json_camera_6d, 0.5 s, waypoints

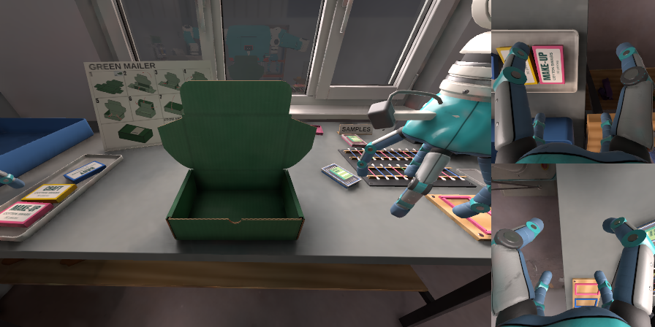R 235 34 238, 1 82 58, 72 -40 57, 97, tips 0 -55 123, 55 0 123, 0 55 123, -55 0 123. L -485 65 267, -1 82 58, 66 44 -61, 126, tips 0 72 123, 73 0 123, 0 -73 123, -73 0 123. Base. Head 0 35. Camera 1042, 0 -82 -57
{"right": {"position": [0.235, 0.034, 0.238], "rotation": [-0.698, -0.409, 0.588, 0.716, -0.405, 0.568], "gripper": 0.097, "thumb": [0.000, -0.055, 0.123], "index": [0.055, 0.000, 0.123], "middle": [0.000, 0.055, 0.123], "ring": [-0.055, 0.000, 0.123]}, "left": {"position": [-0.485, 0.065, 0.267], "rotation": [0.747, -0.379, 0.546, 0.664, 0.436, -0.607], "gripper": 0.126, "thumb": [0.000, 0.072, 0.123], "index": [0.073, 0.000, 0.123], "middle": [0.000, -0.073, 0.123], "ring": [-0.073, 0.000, 0.123]}, "base": [0.000, 0.000, 0.000], "head": [-0.001, 0.611]}

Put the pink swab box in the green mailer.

{"right": {"position": [0.235, 0.034, 0.238], "rotation": [-0.698, -0.410, 0.588, 0.716, -0.405, 0.568], "gripper": 0.098, "thumb": [0.000, -0.056, 0.123], "index": [0.056, 0.000, 0.123], "middle": [0.000, 0.056, 0.123], "ring": [-0.056, 0.000, 0.123]}, "left": {"position": [-0.484, 0.089, 0.282], "rotation": [0.747, -0.380, 0.545, 0.664, 0.437, -0.606], "gripper": 0.126, "thumb": [0.000, 0.072, 0.123], "index": [0.073, 0.000, 0.123], "middle": [0.000, -0.072, 0.123], "ring": [-0.072, 0.000, 0.123]}, "base": [0.000, 0.000, 0.000], "head": [-0.001, 0.611]}
